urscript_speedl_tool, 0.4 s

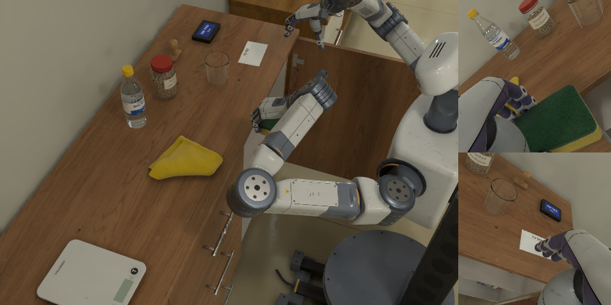R 226 992 1332, 0 100 0, -83 0 56, 96, tips 15 -12 123, 21 106 124, 4 106 125, -13 107 122, -28 104 102. L 114 1082 1052, -8 99 6, 90 10 -42, 47, tips 15 -14 124, 21 -76 126, 4 -76 126, -13 -70 121, -28 -71 109. Base. Camera 1987, 0 75 66, 100 0 0

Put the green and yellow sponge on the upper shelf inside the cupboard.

speedl(in_tool([0.000, 0.000, 0.000, 0.00, 0.00, 0.00]), a=5) # right
rq_move(0) # right
set_thumb([0.000, 0.000, 0.000]) # right
set_index([0.000, 0.000, 0.000]) # right
set_middle([0.000, 0.000, 0.000]) # right
set_ring([0.000, 0.000, 0.000]) # right
set_little([0.000, 0.000, 0.000]) # right
speedl(in_tool([0.027, 0.010, 0.045, 0.00, 0.00, 0.00]), a=5) # left
rq_move(175) # left
set_thumb([0.000, -0.011, -0.003]) # left
set_index([-0.002, 0.005, -0.003]) # left
set_middle([0.000, 0.000, 0.000]) # left
set_ring([0.000, 0.000, 0.000]) # left
set_little([0.000, 0.000, 0.000]) # left
set_base([0.000, 0.000, 0.000])
